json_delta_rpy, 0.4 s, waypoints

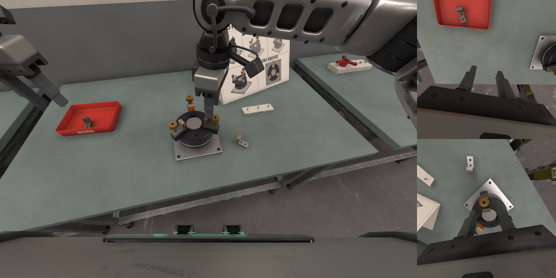R 402 -10 1032, 0 1 -100, -95 30 0, 44. L 369 369 1084, 0 0 -100, -1 -100 0, 45. Base. Head 0 55. Camera 112 0 1295, 57 0 -82, 0 -100 0

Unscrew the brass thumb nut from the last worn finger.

{"right": {"position": {"x": 2.2, "y": -10.0, "z": -14.3}, "rotation": {"roll": -0.2, "pitch": 0.1, "yaw": 0.0}}, "left": {"position": {"x": 0.1, "y": 0.2, "z": -0.1}, "rotation": {"roll": 0.0, "pitch": 0.0, "yaw": -0.3}}, "base": {"forward": -0.1, "left": 0.0, "turn_left": 0.0}, "head": {"pan": 0.0, "tilt": -0.5}}
